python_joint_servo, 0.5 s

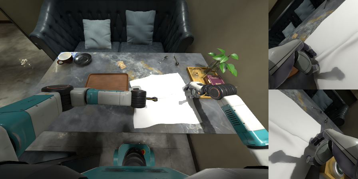R joints -9 43 3 107 40 -55 4, 435 -374 15, 0 0 -100, 99 11 0, 47, tips 16 18 121, 24 79 122, 6 80 123, -9 32 79, -18 32 70. L joints 50 23 -92 112 9 -92 97, 397 -18 15, 1 -1 -100, -99 -11 -1, 29, tips 15 -26 122, 24 -69 123, 7 -71 123, -9 -31 78, -18 -32 71. Torso joints 409. Camera 114 1 563, 53 1 -85, 2 -100 0
right.servo_j([-0.151, 0.755, 0.045, 1.863, 0.704, -0.960, 0.073])
right.gripper.move(0.047)
right.move_thumb(0.016, 0.018, 0.121)
right.move_index(0.024, 0.079, 0.122)
right.move_middle(0.006, 0.080, 0.123)
right.move_ring(-0.009, 0.032, 0.079)
right.move_little(-0.018, 0.032, 0.070)
left.servo_j([0.865, 0.401, -1.609, 1.958, 0.149, -1.613, 1.695])
left.gripper.move(0.029)
left.move_thumb(0.015, -0.026, 0.122)
left.move_index(0.024, -0.069, 0.123)
left.move_middle(0.007, -0.071, 0.123)
left.move_ring(-0.009, -0.031, 0.078)
left.move_little(-0.018, -0.032, 0.071)
torso.move(0.409)

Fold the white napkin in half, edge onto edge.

right.servo_j([-0.153, 0.751, 0.041, 1.853, 0.704, -0.950, 0.065])
right.gripper.move(0.048)
right.move_thumb(0.015, 0.016, 0.122)
right.move_middle(0.006, 0.079, 0.123)
right.move_ring(-0.009, 0.032, 0.078)
right.move_little(-0.018, 0.032, 0.071)
left.servo_j([0.858, 0.400, -1.616, 1.951, 0.141, -1.610, 1.700])
left.gripper.move(0.035)
left.move_thumb(0.016, -0.019, 0.123)
left.move_middle(0.006, -0.069, 0.123)
left.move_little(-0.018, -0.032, 0.070)
